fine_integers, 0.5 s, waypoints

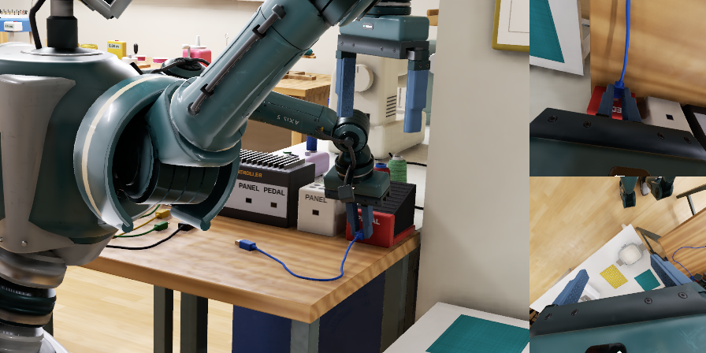R 324 -262 333, 0 0 -100, 0 100 0, 110. L 658 116 38, 32 15 -94, -42 91 0, 15. Base. Camera -414 -1045 501, 57 79 -23, 81 -58 3
32355,-26209,33253,3,31410,7,11000,65780,11608,3797,-5933,27263,1080,1487,0,0,0

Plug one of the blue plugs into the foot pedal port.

32362,-26210,33252,4,31407,5,11000,66675,11860,3760,-5936,27257,1078,32,-2,9,1
